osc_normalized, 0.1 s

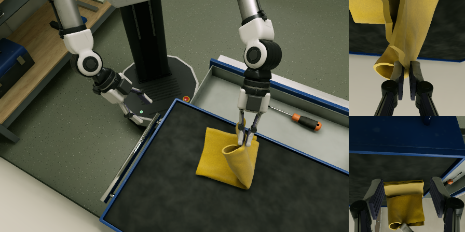R 653 -129 1055, 36 48 -80, -80 60 0, 60. L 854 109 1104, 61 -34 -71, 52 86 4, 7. Camera 1087 -117 1766, -47 9 -88, 28 96 -5

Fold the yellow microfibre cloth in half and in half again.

[0.000, 0.000, 0.000, 0.000, 0.000, 0.000, -0.26, 0.045, 0.064, 0.015, -0.038, -0.014, 0.042, 0.85]
